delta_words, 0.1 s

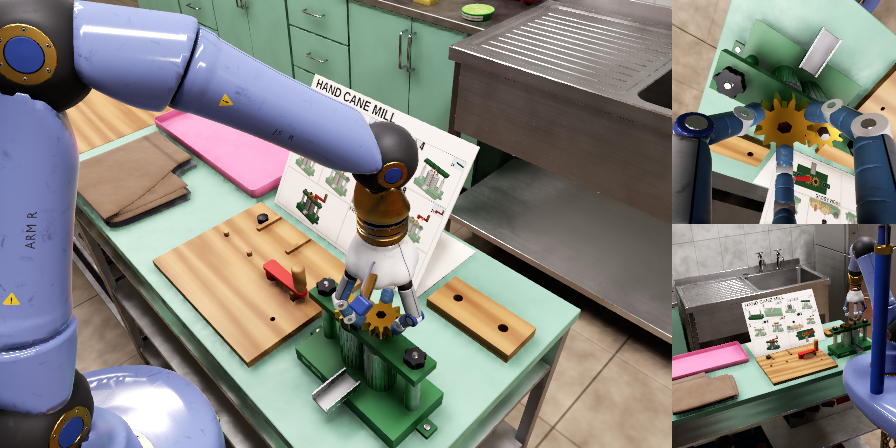R 33 556 469, 0 100 0, -66 0 75, 40, tips 0 -28 145, 25 15 145, -24 15 145. Base. Camera 720, -3 64 77, 100 5 0

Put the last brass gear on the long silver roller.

R down 5 tipaway 0 close 15t500525489i471482483m529482483 B500500500
